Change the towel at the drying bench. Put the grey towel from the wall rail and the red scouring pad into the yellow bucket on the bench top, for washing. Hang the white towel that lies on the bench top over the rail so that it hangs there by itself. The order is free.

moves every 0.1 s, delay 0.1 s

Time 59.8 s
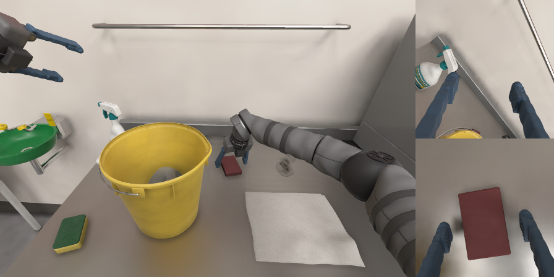C533 R525640408493593536598500519105e581571318 L410531380513541590568430522080e356540261 E503533

R499507504
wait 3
R500500500500500500460
R500500500500500500460
R500500500500500500460
hold
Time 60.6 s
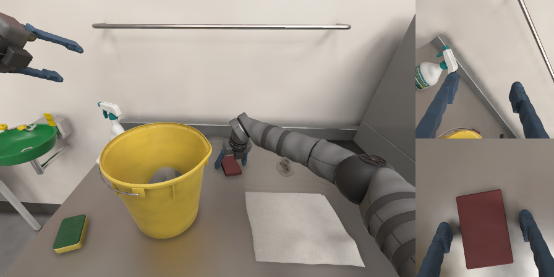C533 R525642409493593537598500519105e578573318 L410531380513541590568430522080e356540261 E503533

hold
R500500500500500500460
R500500500500500500482
hold
hold
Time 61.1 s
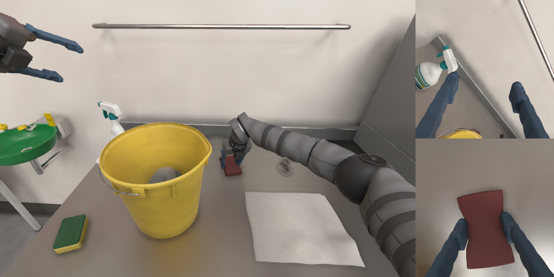C533 R525642409493593537598500519049e578573318 L410531380513541590568430522080e356540261 E503533

hold
R501491498
R501480495
R500461491500501500500
R498446489
R496435488499503500500e508464500
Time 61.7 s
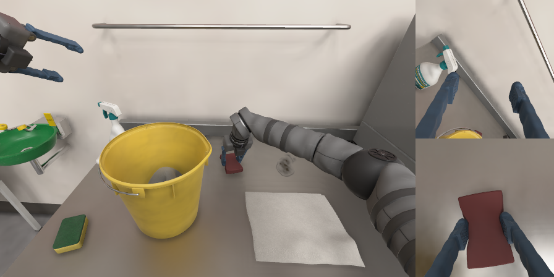C533 R525634408493592537598500519049e581569318 L410531381513541590568430522080e356540261 E503533

R492432488499504500500
R489431489499506500500
R487431491499506500500
R485431491499506500500
R485432491499506500500
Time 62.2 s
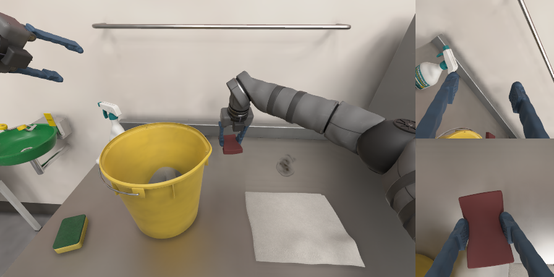C533 R522606403495593537599500512049e582553318 L410531380513541590568430522080e356540261 E503533

R485431491500507500500
R484432490499507500500
R479435486498507500500e470462494
R472441480496507500500
R462453471494507500500
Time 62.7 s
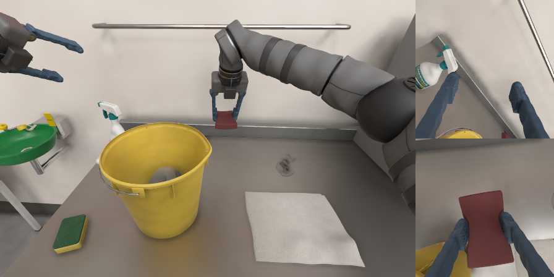C533 R514577398499593536600501502049e573535316 L410531381513541590568430522080e356540261 E503533

R455466463491507500500
R449481458489506501500
R447492455487505501500
R446498454486505501500
R445500453486505501500
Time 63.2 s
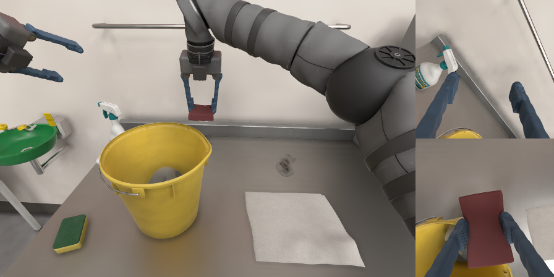C533 R495566382501597523600501493049e555525312 L410531381513541590568430522080e356540261 E503533

R444502453486505501500
R446506454487504501500
R453519460488504501500
R461534467491503501500
R475549479494502501500e497530511
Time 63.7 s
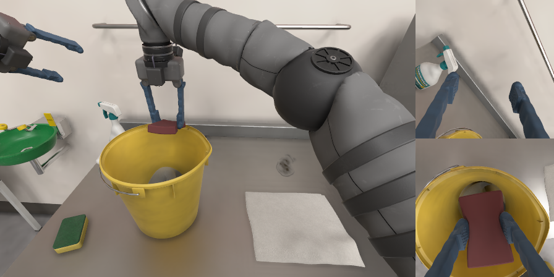C533 R473569364500600504599500486049e535524308 L410531380513541590568430522080e356540262 E503533

R486557488e509536516
R495561496
R499563499
R500563500
R500564499
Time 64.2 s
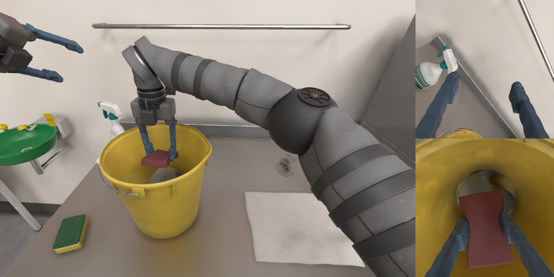C533 R468594359500600500599500485049e537538314 L410531380513541590568430522080e356540261 E503533

R500562499
R500558499
R500547500
R500533500e501524502
R500518500
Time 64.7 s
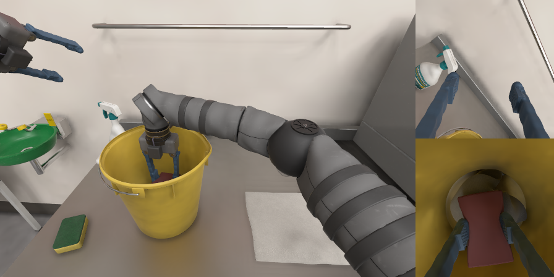C533 R468618359500600500599500485049e540553317 L410531380513541590568430522080e356540261 E503533

hold
hold
hold
R500500500499500500527
hold
hold
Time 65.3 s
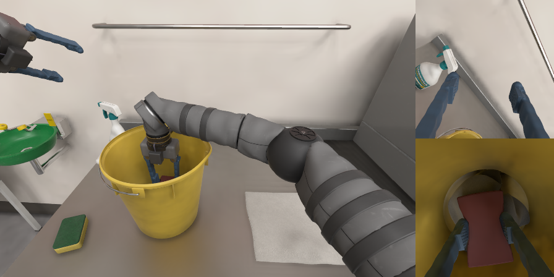C533 R468621359500600500599500485049e540557318 L410531380513541590568430522080e356540261 E503533

hold
hold
hold
hold
hold
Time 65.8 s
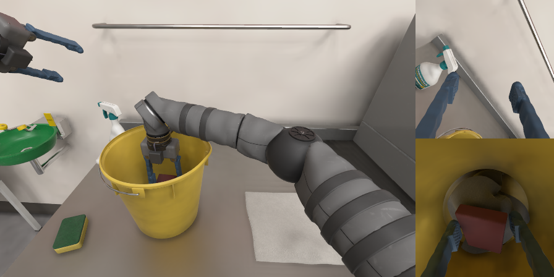C533 R468621359500600499599500485076e540557318 L410531380513541590568430522080e356540261 E503533

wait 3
R500491500500502500500
R500480500500503500500
R500462500500506500500
R500448500500508500500
R500437500500509500500
R500433500500510500500
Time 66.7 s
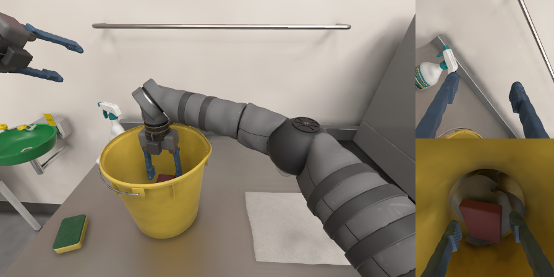C533 R468611359500600500598500480076e540550317 L410531381513541590568430522080e356540261 E503533

R500432500500510500500
R500433499500510499500
R503433499500511499500
R508435497500512500500e490465484
R522443493500515500500e514469492
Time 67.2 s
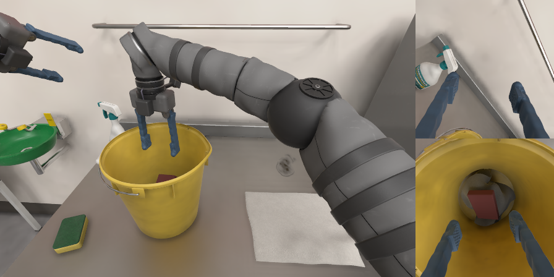C533 R468582359500600500594500466076e535533311 L410531380513541590568430522080e356540261 E503533

R537454488500517500500e539474500
R552471484500519500500e563482507
R560485482500519500500e574492508
R564495481499519500500e578500507
R566500480499519500500e575504503
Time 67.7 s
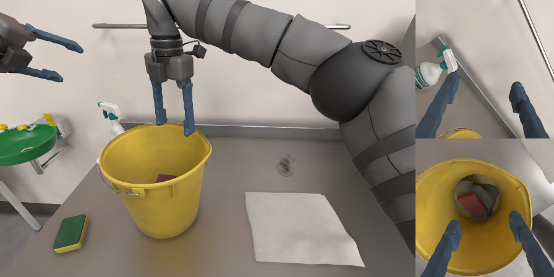C533 R483564354499600501583501444076e551523311 L410531380513541590568430522080e356540261 E503533

R566504480499519499500e572508499
R565509480499519499500
R564517482499519499500
R562524484499519500500
R559532486498519500500
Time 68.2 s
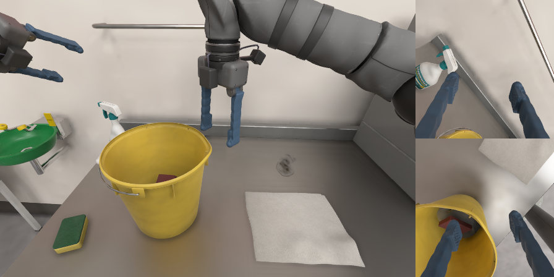C533 R510566346500600502564501423076e582526311 L410531380513541590568430522080e356540261 E503533

R555539487498518500500
R551544488498517499500e550537488
R549548490499517499500
R547549491500517499500
R547550491500517499500
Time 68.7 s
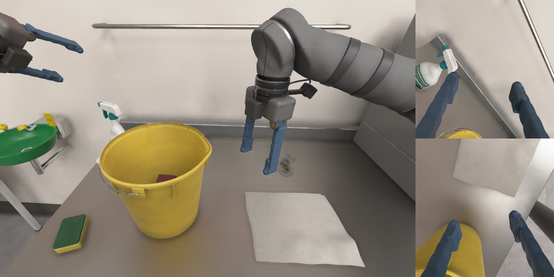C533 R533582341499600501542501409076e606540306 L410531380513541590568430522080e356540261 E503533

R546549491499516500500
R546549491499516500500
R546549491499516500500
R546549491500516499500e535534469
R545548492500516499500
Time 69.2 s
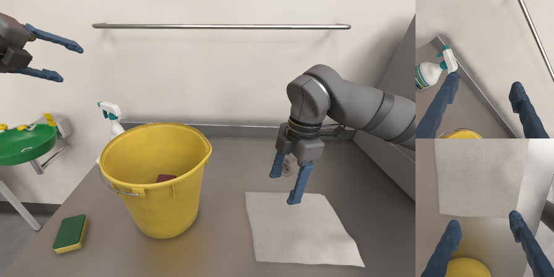C533 R553603338500600500519500402076e624555296 L410531380513541590568430522080e356540261 E503533

R542545492500515499500
R534536494500512500500
R524526495500509500500
R513514497
hold
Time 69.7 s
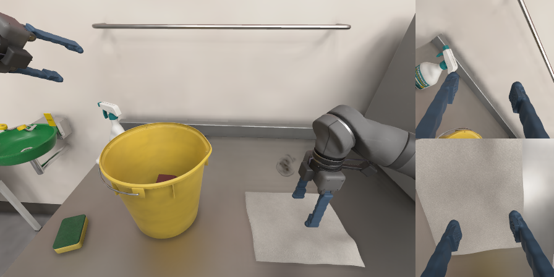C533 R569620335500600500499500400076e635566284 L410531380513541590568430522080e356540261 E503533

hold
hold
R500507500
R500516501
R501532501
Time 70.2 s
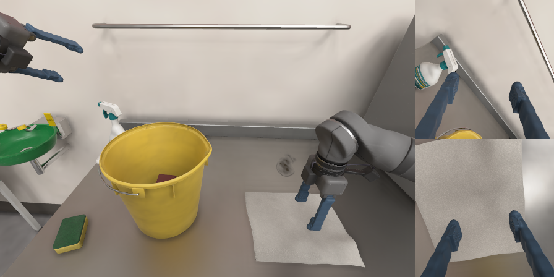C533 R571622334500600500497500400076e636567283 L410531380513541590568430522080e356540261 E503533

R501542501
R501546500
R500541500
R500531500
R500521500
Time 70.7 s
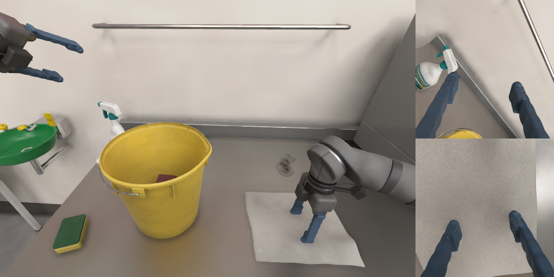C533 R571639335500600500497500400076e635574282 L410531380513541590568430522080e356540261 E503533

hold
hold
R500501500
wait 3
R500502500
R500503500
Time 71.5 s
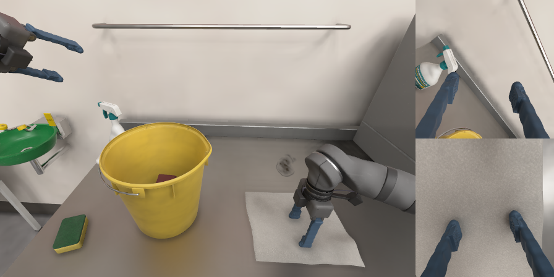C533 R571643335500600500497500400076e635577281 L410531380513541590568430522080e356540261 E503533

R500504500
R500503500
hold
L500500500
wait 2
R500503500500500500490
R500502500500500500490
R500502500500500500490
R501501500500500500490
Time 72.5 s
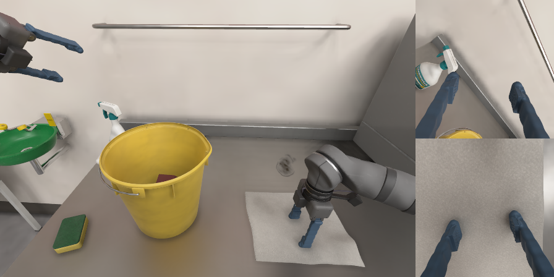C533 R571643335500600500497500400073e635577281 L410531380513541590568430522080e356540261 E503533

R501501500500500500490
R501502500500500500490
R500502500500500500490
R500501500500500499490
R500501500500500499490
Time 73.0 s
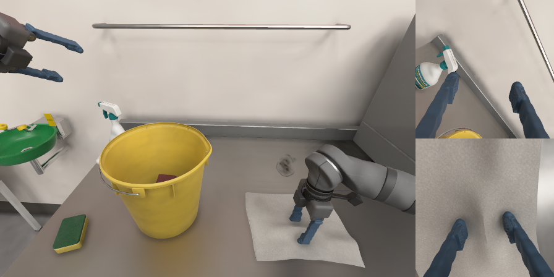C533 R571643335500600500497500400056e635577281 L410531380513541590568430522080e356540261 E503533

R500501500500500500490
R500501500500500500490
R500501500500500500490
R500501500500500500490
R500501500500500500490
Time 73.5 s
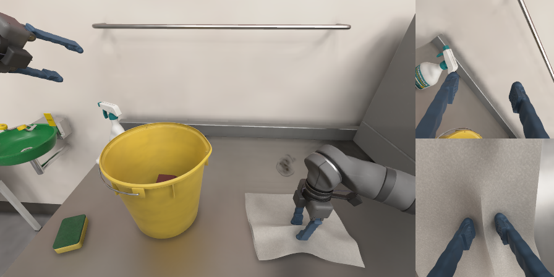C533 R571643335500600500497500400030e635577282 L410531380513541590568430522080e356540261 E503533

R500501500500500500490
R500501500500500500490
R500501500500500500491
R500501500
R500501500500500500497
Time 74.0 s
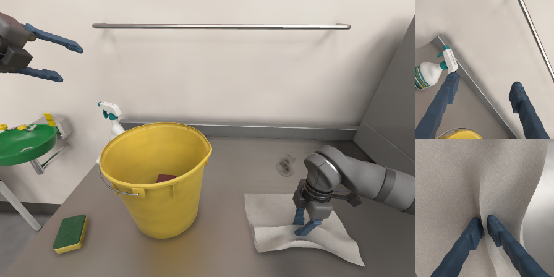C533 R571644335500600500497500400006e635577282 L410531380513541590568430522080e356540261 E503533

R500502500
R500502500500500500505
R500502500
hold
hold
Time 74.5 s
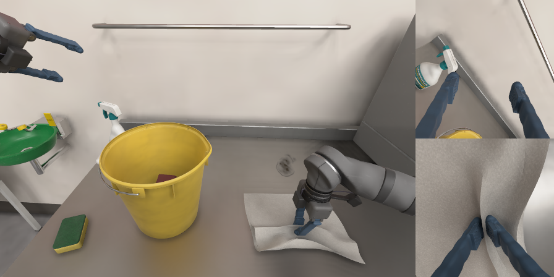C533 R571644335500600500497500400002e635577282 L410531380513541590568430522080e356540261 E503533

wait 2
R500502500500500500495 L500500500500500500460
L500500500500500500460
L500500500500500500460
hold
L500500500500500500460
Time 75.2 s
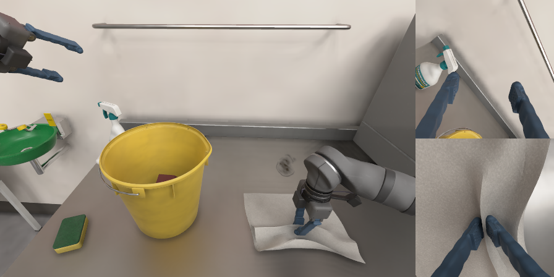C533 R571644335500600500497500400002e635577282 L410531380513541590568430522071e356540261 E503533

L500500500500500500460
L500500500500500500461
hold
hold
hold
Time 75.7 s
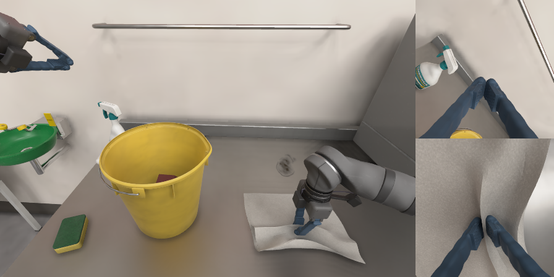C533 R571644335500600500497500400002e635577282 L410531380513541590568430522000e356540261 E503533

R500497501501500500500
R500488503502500500500
R499472507505500500500
R498453511508500500500
R497439514510500500500
R497432516511500500500
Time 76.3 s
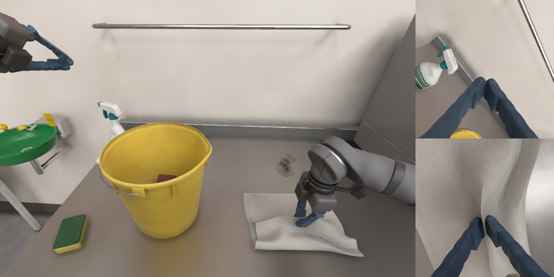C533 R571634337500600507497507400002e636574281 L410531380513541590568430522000e356540261 E503533

R496430516511499500500
R496430518512500499500
R496430520513500499500
R496430521513500499500
R496431523514500499500
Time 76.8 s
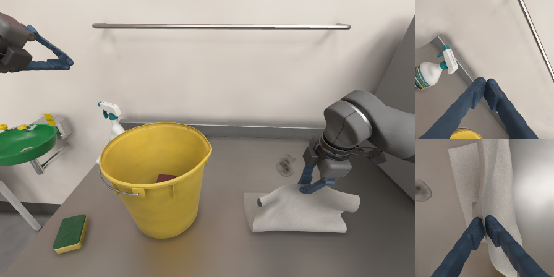C533 R569605345501597525497525403002e636561283 L410531380513541590568430522000e356540261 E503533

R495432526515500500500
R494433528515500500500
R494433530516500499500e489475510
R494434532516500499500
R493435534517500499500
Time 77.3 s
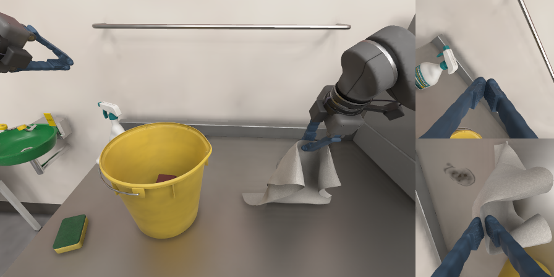C533 R567576356502589545497545411002e633549286 L410531380513541590568430522000e356540261 E503533

R493435536517500499500
R493436538518501499500
R493437539518501499500
R492438540518500499500
R492438541518500499500 L504500502
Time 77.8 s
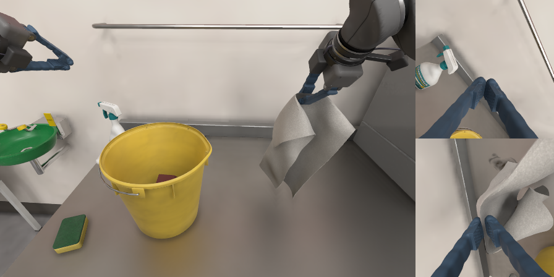C533 R564549372503576564497565424002e626538290 L410531380513541590568430522000e356540261 E503533

R491438541519500499500 L512499506500500498500
R492438541519501499500e481479508 L526497512501501495500e508486513
R492438541519501499500e482475504 L541494519501502492500
R492437540519501499500e480476504 L553492524501503490500
R492437540519500499500e479478505 L559492527500503489500
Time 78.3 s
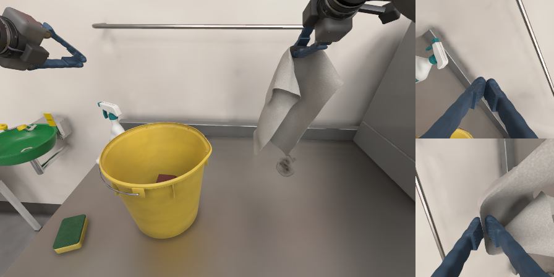C533 R560523389505558581498582442002e617529294 L419529385516540590564426521000e358536265 E503533

R492438540519500499500e478480506 L562492528500503489500
R492438540519500500500e477479505 L562491528500503488500
R492438540519500500500e475481506 L562491528501503488500
R493439542520500499500e473482506 L562491528501503488500
R493442544520500499500e470486509 L562492528501503488500
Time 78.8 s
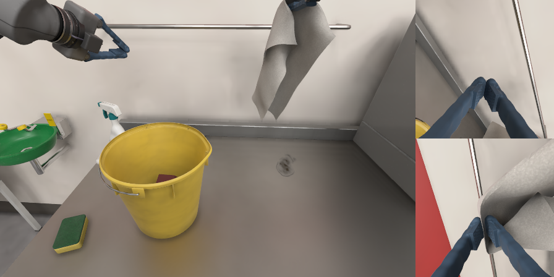C533 R557497406505535593498594465002e607519297 L445526397526536589552417519000e370526281 E503533

R494445546521500499500e467491512 L562491528501503489500
R495452550521500499500e465496515 L561491528501503489500
R497460556522500499500e462500517 L561491528501503488500
R499471560523500499500e459507520 L561491528501503488500
R501484563523500499500e455515523 L561491528501503488500
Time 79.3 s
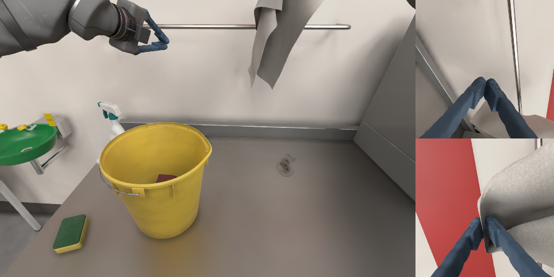C533 R555475427506508599500600492002e592514302 L471522409535531588538409517000e385522296 E503533

R502498560520500499500e452521524 L561491527501502489500
R503510554516500499500 L559492526501502489500
R503522545510500499500 L558491526502502489500
R502534533504500499500 L557491527502502488500
R502542524499500500500 L559491527501503488500
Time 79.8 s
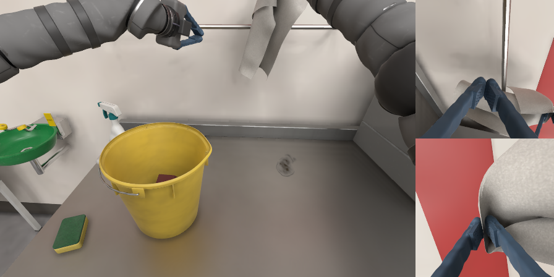C533 R556476449506485599501599515002e570521311 L496519420543524587523404515000e405523310 E503533

R502544518496501500500 L559492527501503489500e555510522
R502539514496500501500 L553492524501502490500
R500530510496500500500 L540493519501501492500
R501520506 L526495513501501495500
L513497506
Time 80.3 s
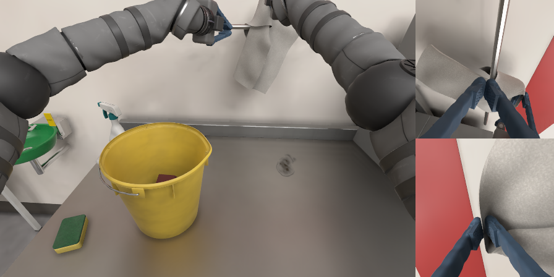C533 R556492456506489599501599511002e565529314 L518516430549517586510401514000e427527319 E503533

L505499503501500499500
hold
R500500500
hold
hold
